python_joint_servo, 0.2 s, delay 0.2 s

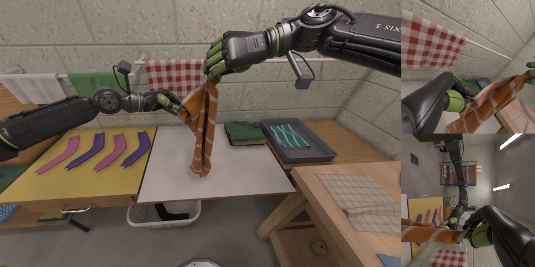R joints 129 41 -110 89 -5 50 66, 488 -31 482, 52 61 -60, -60 76 25, 0, tips 14 46 121, 22 55 125, 4 56 124, -12 52 122, -27 54 109. L joints 95 54 -87 105 108 -27 60, 525 56 363, -11 -89 -43, -99 13 -1, 0, tips 14 -41 125, 22 -50 126, 3 -49 126, -13 -47 122, -28 -49 110. Torso joints 440. Base. Head 0 40. Camera 109 0 599, 76 0 -65, 0 -100 0
right.servo_j([2.260, 0.724, -1.913, 1.550, -0.085, 0.873, 1.145])
right.gripper.move(0.000)
right.move_thumb(0.014, 0.046, 0.121)
right.move_index(0.022, 0.055, 0.125)
right.move_middle(0.004, 0.056, 0.124)
right.move_ring(-0.012, 0.052, 0.122)
right.move_little(-0.027, 0.054, 0.109)
left.servo_j([1.663, 0.939, -1.510, 1.824, 1.879, -0.473, 1.042])
left.gripper.move(0.000)
left.move_thumb(0.014, -0.041, 0.125)
left.move_index(0.022, -0.050, 0.126)
left.move_middle(0.003, -0.049, 0.126)
left.move_ring(-0.013, -0.047, 0.122)
left.move_little(-0.028, -0.049, 0.110)
torso.move(0.440)
base.move(0.000, 0.000, 0.000)
head.move(0.002, 0.699)

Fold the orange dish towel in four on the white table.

right.servo_j([2.370, 0.662, -1.968, 1.541, -0.233, 0.937, 1.145])
right.move_thumb(0.017, 0.055, 0.117)
right.move_index(0.021, 0.046, 0.121)
right.move_middle(0.004, 0.054, 0.123)
right.move_ring(-0.012, 0.053, 0.122)
left.servo_j([1.685, 0.947, -1.514, 1.832, 1.864, -0.508, 1.045])
left.gripper.move(0.001)
left.move_thumb(0.018, -0.063, 0.115)
left.move_index(0.020, -0.038, 0.121)
left.move_middle(0.005, -0.041, 0.122)
